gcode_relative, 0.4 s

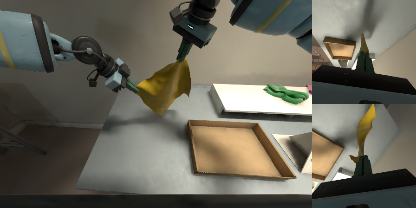R 569 -92 401, 22 19 -96, 64 71 29, 2. L 533 84 283, 20 -54 -82, 98 6 20, 2. Base. Head 0 46. Camera 165 0 571, 70 0 -72, 0 -100 0

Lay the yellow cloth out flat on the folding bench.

T1 G91 G1 X4.9 Y2.4 Z-22.5 A4.4 B1.0 C-10.8 S0.0
T2 G91 G1 X15.4 Y21.4 Z10.6 A10.0 B-2.3 C1.5 S5.4
